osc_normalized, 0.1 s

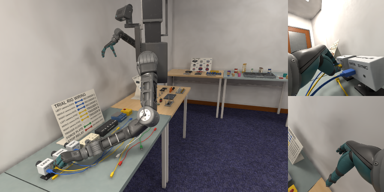R 397 -351 550, 0 0 -100, 100 0 0, 96, tips 15 -12 123, 21 106 124, 4 106 125, -13 107 122. L 535 543 59, 76 19 -62, -38 -64 -67, 0, tips 19 -38 124, 16 -57 126, 7 -45 63, -10 -43 56. Base. Camera 25 1303 681, 4 -95 -30, -100 -3 -4

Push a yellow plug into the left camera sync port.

[0.000, 0.000, 0.000, 0.000, 0.000, 0.000, -1.00, 0.000, 0.000, 0.000, 0.000, 0.000, 0.000, 0.000, 0.000, 0.000, 0.000, 0.000, 0.000, 0.000, 0.000, 0.000, 0.000, 0.000, 0.000, 1.00, 0.000, 0.000, 0.000, 0.000, 0.000, 0.000, 0.000, 0.000, 0.000, 0.000, 0.000, 0.000, 0.000, 0.000, 0.000]
